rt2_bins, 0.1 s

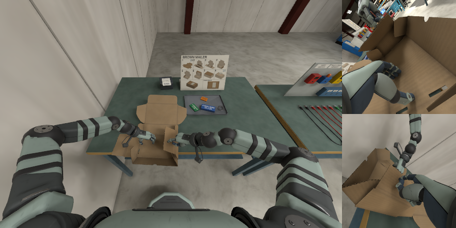R 404 -38 962, 10 21 -97, 42 88 23, 0, tips 28 66 79, 25 94 101, 4 34 54, -8 32 50. L 458 151 874, -5 -1 -100, -13 99 -1, 58, tips 13 -3 104, 18 -74 105, 4 -73 104, -10 -75 102. Base. Head 0 50. Camera 127 -1 1558, 64 0 -77, 0 -100 0

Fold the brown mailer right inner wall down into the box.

0 126 113 131 134 124 124 255 128 128 128 127 127 129 128 128 128 128 128 128 128 128 128 128 128 128 78 128 128 128 128 128 128 128 128 128 128 128 128 128 128 128 128 128
